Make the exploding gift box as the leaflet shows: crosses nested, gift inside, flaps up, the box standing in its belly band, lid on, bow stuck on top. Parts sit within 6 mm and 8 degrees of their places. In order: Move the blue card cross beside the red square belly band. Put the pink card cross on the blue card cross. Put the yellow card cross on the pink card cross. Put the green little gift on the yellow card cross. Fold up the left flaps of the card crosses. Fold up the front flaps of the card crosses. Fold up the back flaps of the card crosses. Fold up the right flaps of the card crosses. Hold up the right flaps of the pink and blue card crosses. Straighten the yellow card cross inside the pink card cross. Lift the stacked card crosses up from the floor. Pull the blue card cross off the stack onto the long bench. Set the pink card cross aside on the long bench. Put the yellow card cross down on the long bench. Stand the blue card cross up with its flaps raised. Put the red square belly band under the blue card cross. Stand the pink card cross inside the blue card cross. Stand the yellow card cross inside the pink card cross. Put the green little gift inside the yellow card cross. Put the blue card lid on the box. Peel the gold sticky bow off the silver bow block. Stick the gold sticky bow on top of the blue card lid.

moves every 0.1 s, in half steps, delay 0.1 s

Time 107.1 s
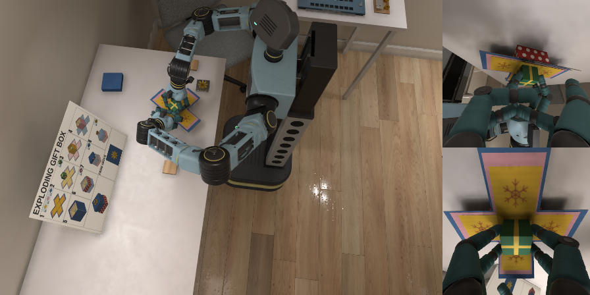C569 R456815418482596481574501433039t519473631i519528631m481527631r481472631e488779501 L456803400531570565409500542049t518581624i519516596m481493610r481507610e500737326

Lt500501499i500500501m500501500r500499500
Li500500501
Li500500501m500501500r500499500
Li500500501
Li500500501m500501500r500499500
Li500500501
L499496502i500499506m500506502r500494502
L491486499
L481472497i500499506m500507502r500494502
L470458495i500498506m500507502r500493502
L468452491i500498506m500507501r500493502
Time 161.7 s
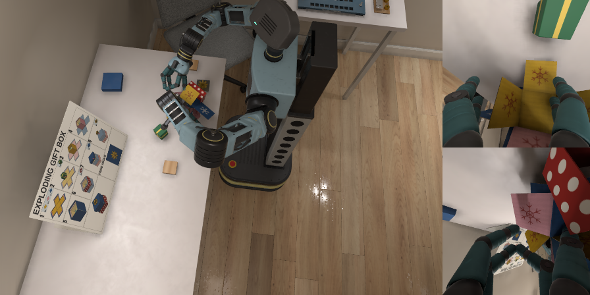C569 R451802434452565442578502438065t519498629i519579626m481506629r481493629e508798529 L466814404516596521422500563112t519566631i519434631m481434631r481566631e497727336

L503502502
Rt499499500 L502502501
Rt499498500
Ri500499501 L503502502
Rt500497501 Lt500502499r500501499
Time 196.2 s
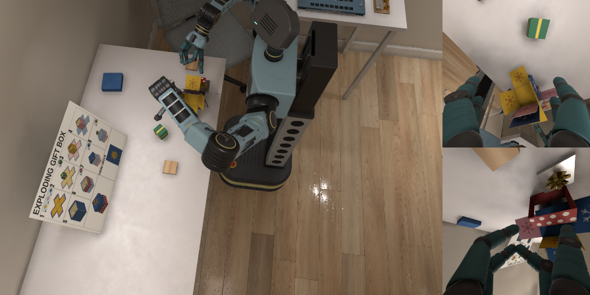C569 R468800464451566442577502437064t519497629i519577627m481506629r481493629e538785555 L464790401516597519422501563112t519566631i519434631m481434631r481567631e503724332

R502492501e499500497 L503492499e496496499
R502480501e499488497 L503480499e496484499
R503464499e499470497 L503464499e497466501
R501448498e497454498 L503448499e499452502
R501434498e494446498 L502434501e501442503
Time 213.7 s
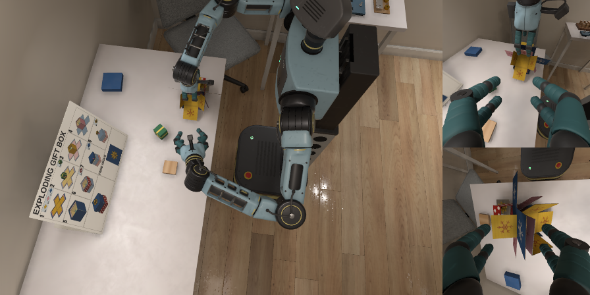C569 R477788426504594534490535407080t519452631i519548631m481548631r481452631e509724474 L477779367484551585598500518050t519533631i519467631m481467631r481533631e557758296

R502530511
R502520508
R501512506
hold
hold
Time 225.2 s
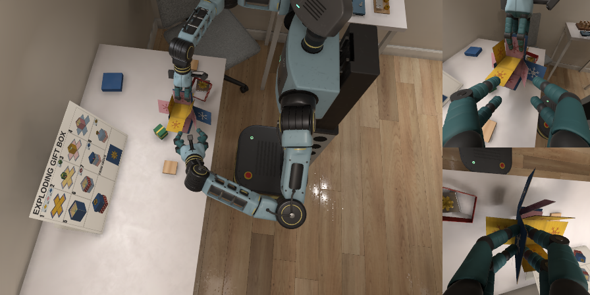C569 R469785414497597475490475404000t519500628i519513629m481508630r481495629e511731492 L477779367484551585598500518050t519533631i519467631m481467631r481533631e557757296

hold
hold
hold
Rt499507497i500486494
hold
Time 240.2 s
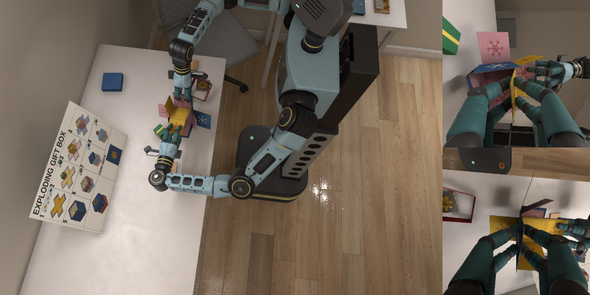C569 R469785413497597474490474404000t519501629i519514630m481509631r481497629e511732492 L461794384521506598501400506000t519502629i519490630m481492630r481504629e524773323

Rr500517490 L511500509
L513500509
L516498505
L518498502
L519496500
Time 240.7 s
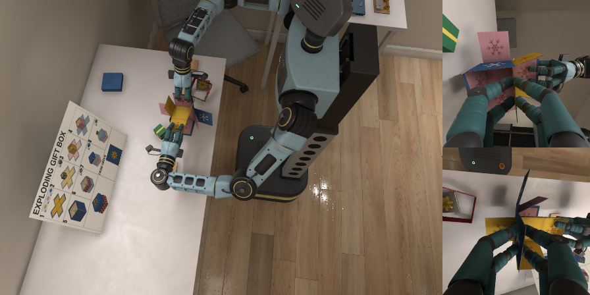C569 R469785413498597474490474404000t519501629i519514630m481509632r481498629e511732492 L462795385521506598501400506000t519502629i519490630m481492630r481504630e526773322

Ri500488495m500480490 L519496500
L519496500
L520498499
L522498500
R503498502500500500500 L501498503500500500500
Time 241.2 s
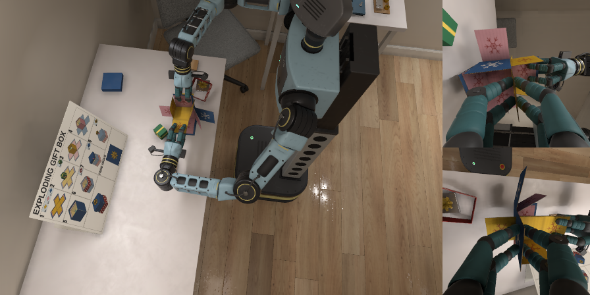C569 R470785413498597474491474404000t519501629i519513629m481511632r481499629e511732492 L465794384520506598501400506000t519501629i519490629m481493630r481505630e528774320

Rt499509495i500489496m500478489r500513492 L497498505500502500500t499490495m500519488r500481489
hold
R501500503
hold
Lm500518490
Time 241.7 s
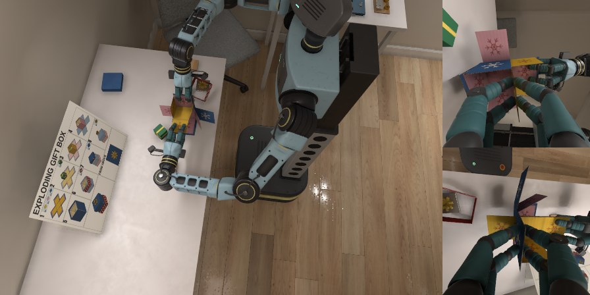C569 R470785413499597474491474404000t519501629i519514630m481510632r481499629e511732492 L464794384520506598501400506000t519502629i519490629m481494630r481505631e528774320

hold
R502500501
hold
hold
hold
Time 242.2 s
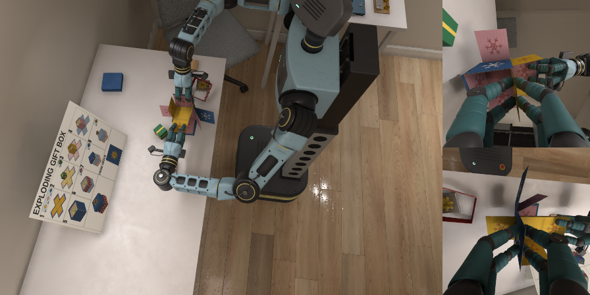C569 R470785413499597474491474404000t519501629i519514630m481510632r481499628e511732492 L464794384520506598501400506000t518502630i519490629m481494630r481505631e528774320

hold
hold
hold
Rt500509495i500486494
Lm500517490r500480488
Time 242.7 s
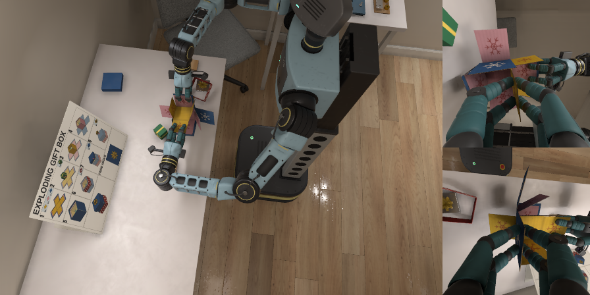C569 R470785413498597474491474404000t519501629i519513630m481510632r481499628e511732492 L464794384520506598501400506000t518502630i519490629m481494629r481506631e528774320

hold
hold
hold
hold
hold
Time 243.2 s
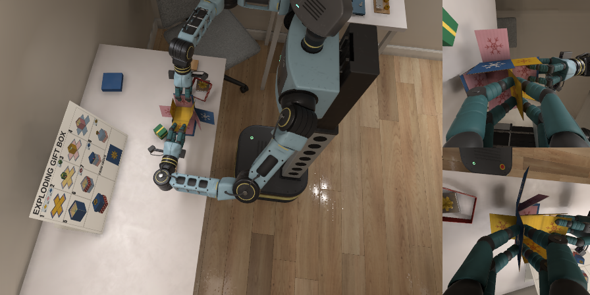C569 R470785413498597474491474404000t519501629i519512630m481510632r481499629e511732492 L464794384520506598501400506000t518502630i519490629m481495629r481506631e528774320

Lt500489494i500517491m500515492r500479487
hold
hold
hold
hold
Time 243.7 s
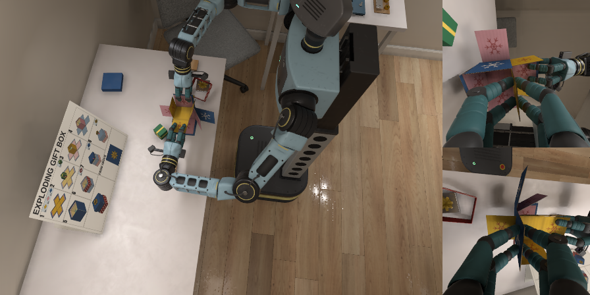C569 R470785413499597474491474404000t519501629i519512630m481510632r481499628e511732492 L464794384521506598501400506000t518502630i519490629m481494629r481506630e528774320

hold
hold
Ri500488494
hold
hold
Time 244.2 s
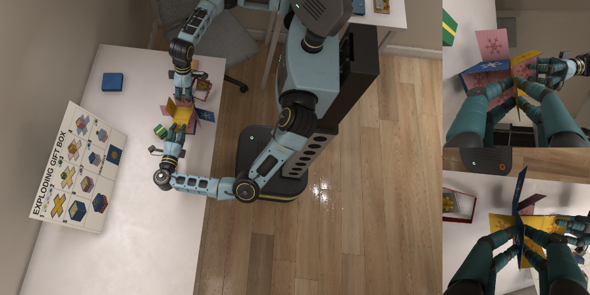C569 R470785413498597474491474404000t519501629i519513629m481510632r481499628e511732492 L464794384521506598501400506000t518502630i519490629m481494629r481506630e528774320

hold
hold
hold
hold
hold
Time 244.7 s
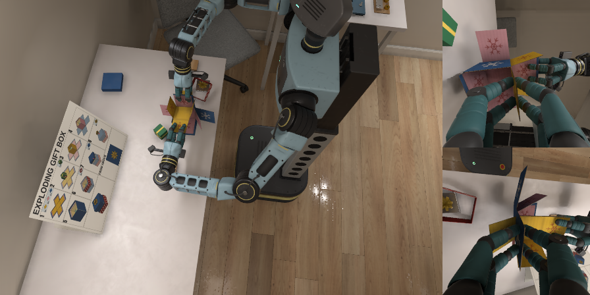C569 R470785413498597474491474404000t519501629i519513629m481510632r481499628e511732492 L464794384521506598501400506000t518502630i519490629m481494629r481506630e528774320

hold
Rt500510494i500488495m500478488
hold
hold
Lm500514493r500479487
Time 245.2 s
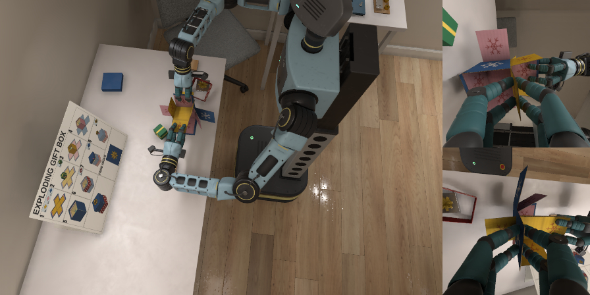C569 R470785413498597474491474404000t519501629i519513629m481510632r481499628e511732492 L464794384521506598501400506000t518502630i519490629m481494629r481506630e528774320

hold
hold
hold
hold
hold
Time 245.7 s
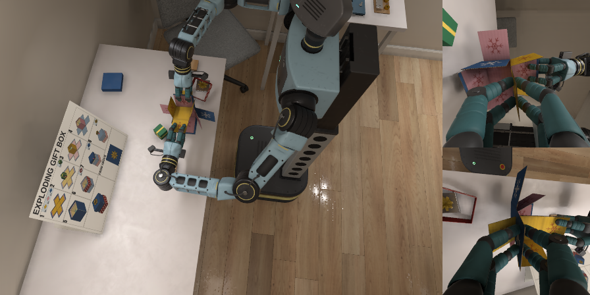C569 R470785413498597474491474404000t519501629i519513629m481510632r481499628e511732492 L464794384521506598501400506000t518502630i519490629m481494629r481505630e528774320

hold
hold
hold
hold
hold
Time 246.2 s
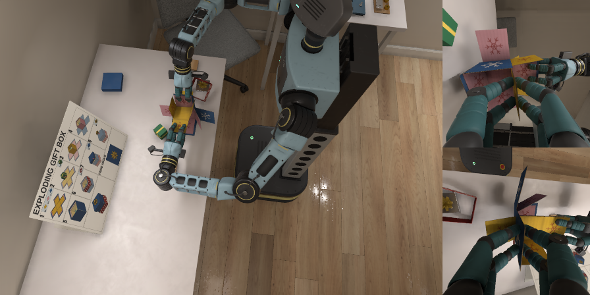C569 R470785413498597474491474404000t519501629i519513629m481510632r481499628e511732492 L464794384521506598501400506000t518502630i519490629m481494629r481505630e528774320

hold
hold
Li500517492r500478486
hold
hold
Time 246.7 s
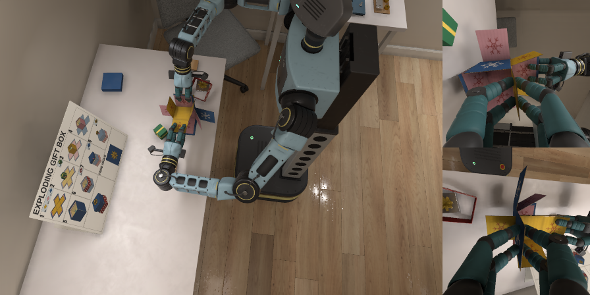C569 R470785413498597474491474404000t519501629i519513630m481510632r481499628e511732492 L464794384521506598501400506000t518502630i519490629m481494629r481505630e528774320

hold
hold
hold
hold
hold
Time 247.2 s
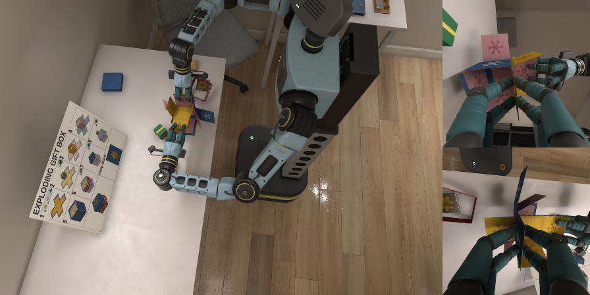C569 R470785413498597474491474404000t519501629i519513630m481510632r481499628e511732492 L464794384521506598501400506000t518502630i519490629m481493629r481505630e528774320

Rm500477487r500513493
L502498504
L502498504502502501500
hold
hold
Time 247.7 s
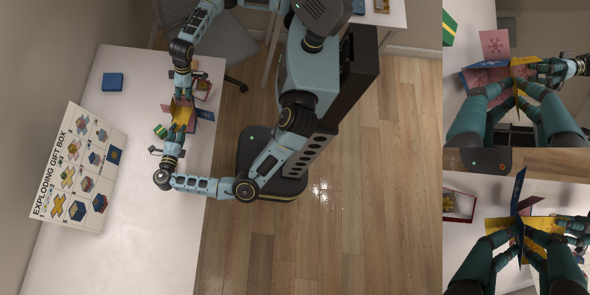C569 R470785413498597474491474404000t519501628i519513629m481510632r481499628e511732492 L464794384521506598501400506000t518502630i519490629m481493630r481505630e528774320

hold
hold
hold
hold
hold
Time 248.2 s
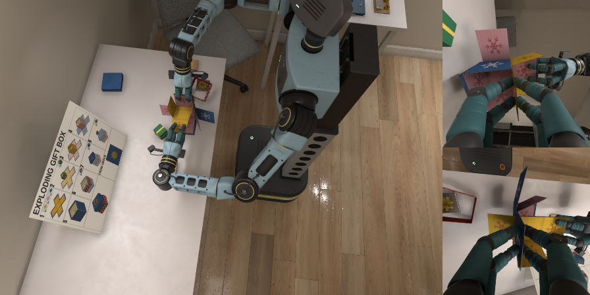C569 R470785413498597474491474404000t519501628i519513629m481510632r481499629e511732492 L464794384521505598501400505000t518502630i519490629m481493630r481504630e527774321

hold
hold
hold
hold
hold
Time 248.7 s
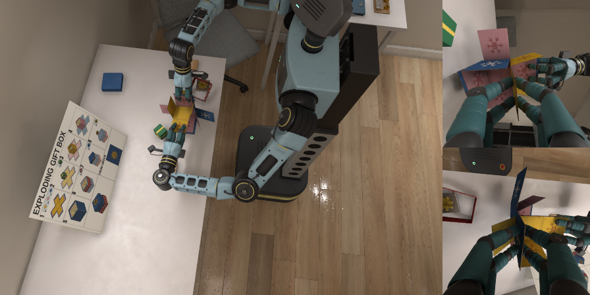C569 R470785413498597474491474404000t519501628i519513630m481510632r481498629e511732492 L464794384521505598501400505000t518502630i519490630m481493630r481504630e527774321

hold
hold
R502500501497500501500t500514492i500483493m500473484r500518489 Lt500487493i500521489m500519490r500477485
R502500504494500501500t500515491i500481492m500471483r500520488 Lt500486492i500522488m500520489r500476484
R503502507487502501500i500481491m500471482r500520487 L502498504
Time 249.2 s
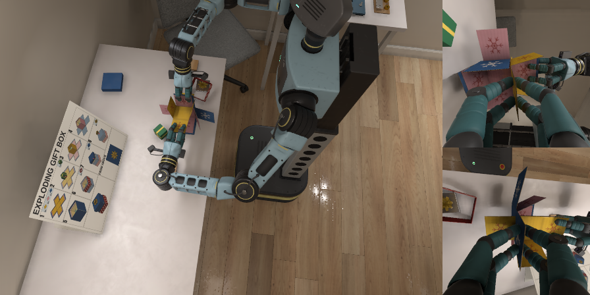C569 R470785413498596474491474404000t519501628i519513630m481510632r481499629e511732492 L464794384521505598501400505000t518501630i519490630m481493630r481504630e527774321

R503502509482502502500
R502504511477502502500 L499498504
R502504511475500502500
R502504511475500502500 L499498502
R504504512473500504500
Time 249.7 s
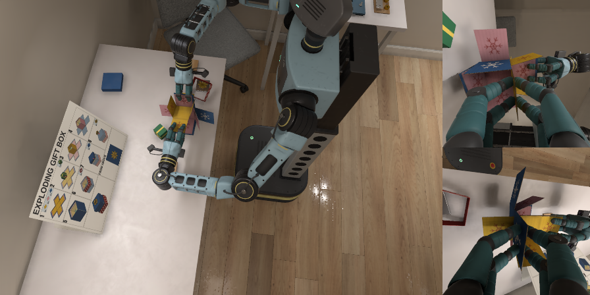C569 R470786414497592461492461408000t519502628i519513630m481510632r481499628e514735499 L464794385521505598501400505000t519501630i519490630m481493630r481504629e527774321

R504504512473500504500 L498498499
R504504512472500503500i500479490
R505504515473500501500 L498500499
R503502517473502501500i500478489m500470482r500519488 L497500498
R505502515475502502500
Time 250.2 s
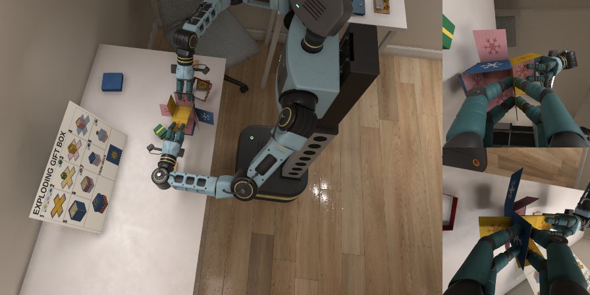C569 R470787416495583444493444417000t519503628i519514631m481510632r481499628e518741507 L463794385522505597501400505000t519501630i519490630m481493630r481504629e526774322

R504502512477500502500 L498498499
R505502510482500502500 L498498499
R503500509484500502500i500477488
Li500523487m500521488r500478485
hold
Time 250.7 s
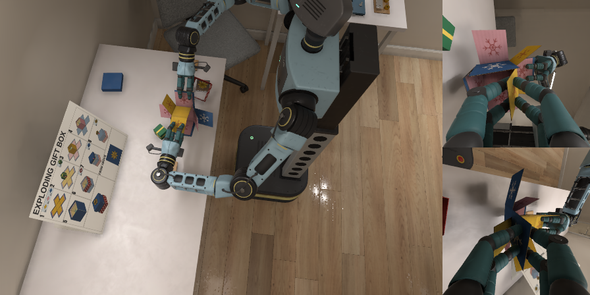C569 R470788417493574433493433426000t519503628i519515631m481510632r481499628e523747512 L463794385522505597501400505000t519501629i519490630m481492630r481504629e526774322

hold
hold
R502498501t499511493i500476487m500469481r500518489 L503498499
R503498502503500499500 L502498497m500522487r500479486
R503498499t500510494m500470482r500519488 L503498499
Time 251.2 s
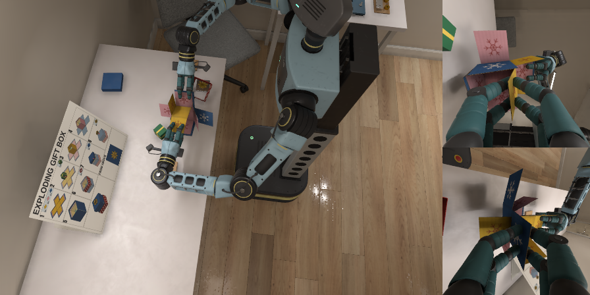C569 R470788417493573432493432427000t519503627i519515631m481511632r481500628e524747513 L463794385522505598501400505000t519501629i519489630m481492630r481503628e526774322

hold
hold
Li500524486m500523487r500480488
R502498504
hold
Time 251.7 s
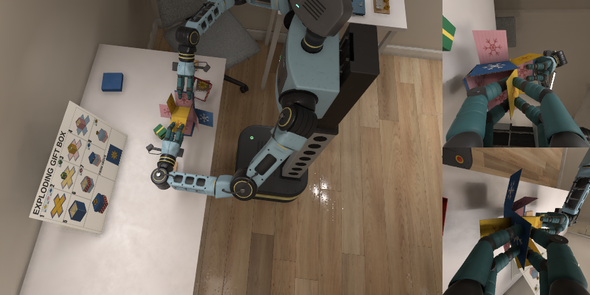C569 R470788417493574433493433426000t519503627i519515631m481511632r481500628e523747512 L463794385522505598501400505000t519500629i519489630m481492630r481503628e526774322

L502498497
R503498502503500499500 L501500491
L500498488
hold
R501498506500500500500 L499500490
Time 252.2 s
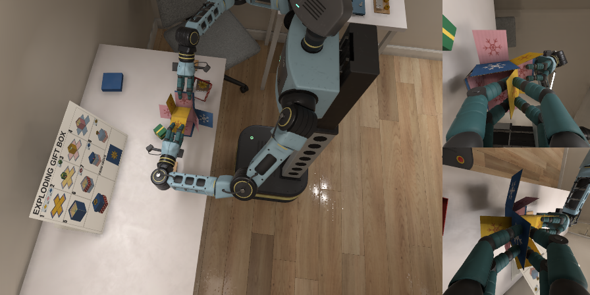C569 R470788416494575434493434425000t519503627i519515631m481511633r481500628e523747512 L463794385522505598501400505000t519501629i519489630m481492631r481503629e526773322

Lt500488493i500525486m500524486
L500498493t500487492i500523487m500524485
L501498491i500520488m500521486
L501500491
L500500488
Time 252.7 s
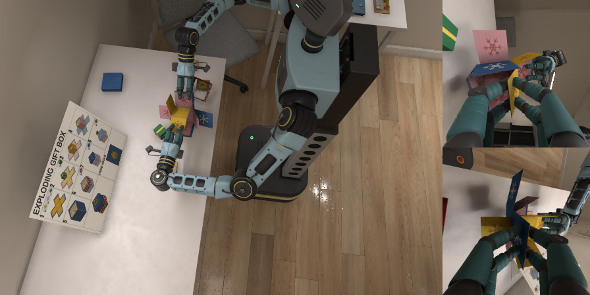C569 R470788416494575434493434426000t519503627i519515631m481511633r481501628e523747512 L462794384522505598501400505000t519500629i519491629m481494630r481503629e526773322

hold
hold
L502498494t500488493i500522487m500523486
L501498491
hold
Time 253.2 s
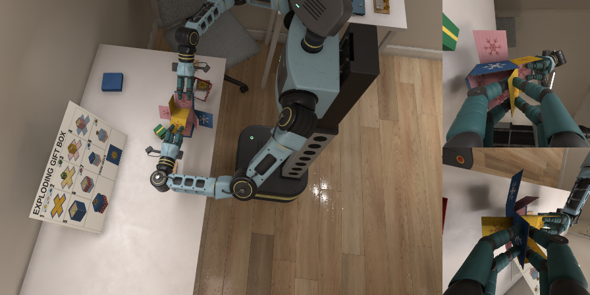C569 R470788416494575434493434426000t519504627i519515631m481512633r481501628e523747512 L462794383522505598501400505000t519500629i519490630m481493630r481503629e525773322

L499500490
L500500493
hold
L500500493
L501498491
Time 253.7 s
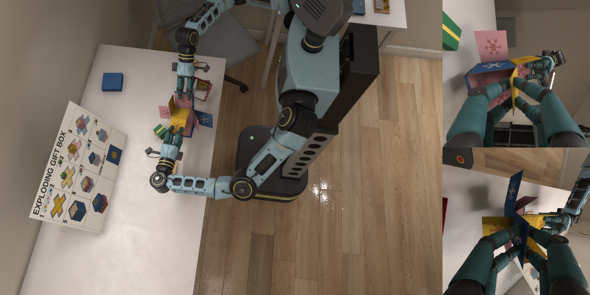C569 R470788416493575434493434426000t519504627i519515631m481512633r481501628e523747512 L462794382522505598501400505000t519500629i519491629m481493630r481503629e525773322

hold
L501498491
L501500491
L501500491
hold
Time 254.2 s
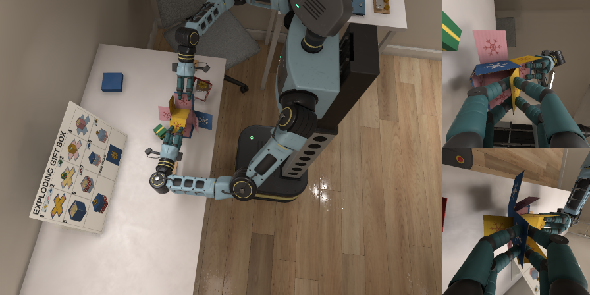C569 R470788416494575434493433426000t519504627i519515631m481512633r481501628e523747511 L462794381521505598501400505000t519501629i519490630m481493630r481504629e525773322

L501500491
hold
L501500491
L501500491
hold
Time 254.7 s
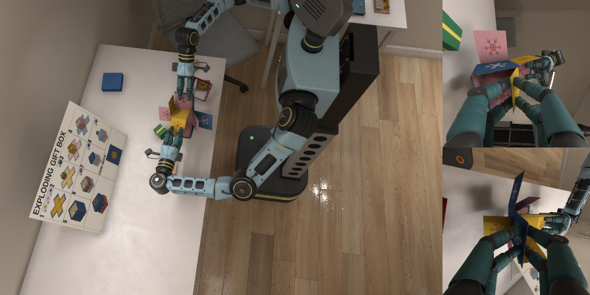C569 R470788416494575434493434426000t519504627i519515631m481512633r481501628e523747512 L462794381521505598501400505000t519501629i519490630m481493630r481504630e525773322

L501500491
L501500491
hold
L501498491
L501498491
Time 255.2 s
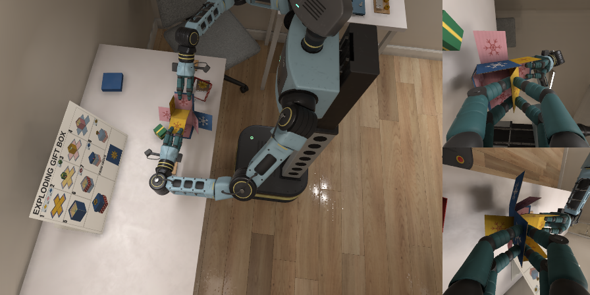C569 R470788416494575434493434426000t519504627i519515631m481512633r481501628e523747511 L462794380521505598501400505000t519501629i519490630m481493630r481504630e525772322

hold
L501500491
hold
hold
hold
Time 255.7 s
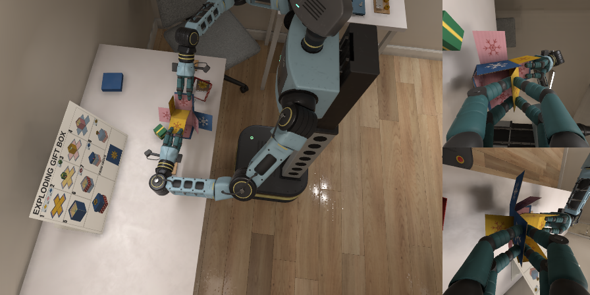C569 R470788416494575434493433426000t519504627i519515631m481512633r481501628e523747511 L462794380521505598501400505000t519502629i519490630m481493630r481504630e525772321

hold
hold
hold
hold
hold
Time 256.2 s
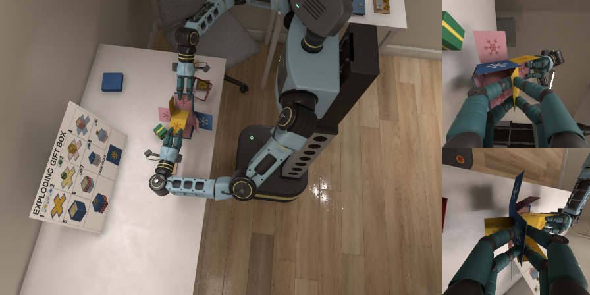C569 R470788416494575434493434426000t519504627i519515631m481512633r481501628e523747512 L462794379521505598501400505000t519501629i519490630m481493630r481504630e525772321

hold
hold
hold
hold
hold
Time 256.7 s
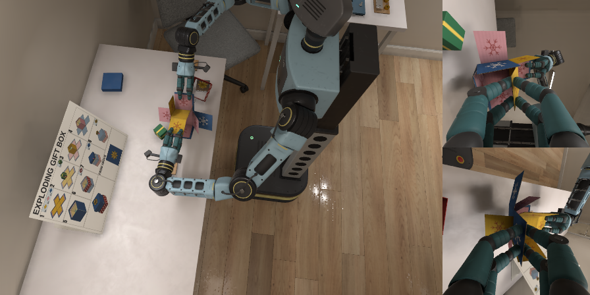C569 R470788417494575434493434426000t519504627i519515631m481512633r481501628e523747512 L462794379521505598501400505000t519501629i519490630m481493630r481504629e525772321

hold
hold
hold
hold
hold
